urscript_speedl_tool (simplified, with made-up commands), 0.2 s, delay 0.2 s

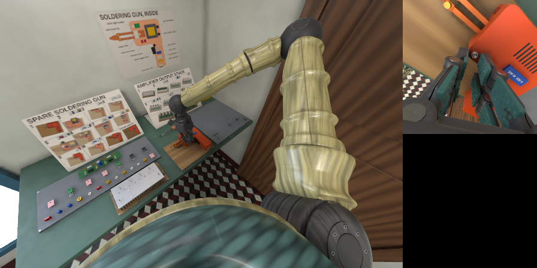R -76 582 502, 13 99 -6, 43 0 90, 16. Base. Head -27 47. Camera 1455, 0 73 68, 100 0 0

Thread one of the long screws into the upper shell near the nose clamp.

speedl(in_tool([0.000, 0.000, -0.002, -0.01, -0.01, -0.08]), a=5)
rq_move(255)
set_base([0.000, 0.000, 0.00])
set_head([0.00, 0.00])
